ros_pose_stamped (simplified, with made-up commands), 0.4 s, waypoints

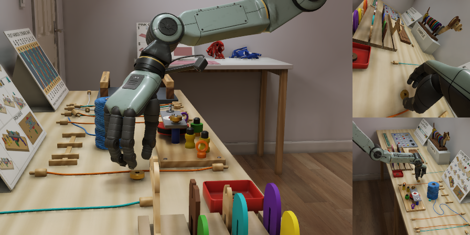R 658 351 50, -1 0 -100, 49 87 -1, 39, tips 19 27 149, 31 85 150, 8 85 150, -13 48 79. Camera 514 1228 318, 7 -97 -21, -100 -8 1
pose: {position: {x: 0.6576, y: 0.3509, z: 0.0502}, orientation: {x: -0.255, y: -0.967, z: 0.003, w: 0.004}}
gripper: {position: 0.0389}
thumb: {thumb_x: 0.0192, thumb_y: 0.0272, thumb_z: 0.1487}
index: {index_x: 0.0312, index_y: 0.0852, index_z: 0.1502}
middle: {middle_x: 0.0080, middle_y: 0.0852, middle_z: 0.1497}
ring: {ring_x: -0.0133, ring_y: 0.0482, ring_z: 0.0793}

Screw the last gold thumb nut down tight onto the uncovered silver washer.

pose: {position: {x: 0.6565, y: 0.3498, z: 0.0167}, orientation: {x: -0.258, y: -0.966, z: 0.000, w: 0.002}}
gripper: {position: 0.0383}
thumb: {thumb_x: 0.0196, thumb_y: 0.0267, thumb_z: 0.1489}
index: {index_x: 0.0312, index_y: 0.0857, index_z: 0.1501}
ring: {ring_x: -0.0132, ring_y: 0.0482, ring_z: 0.0791}
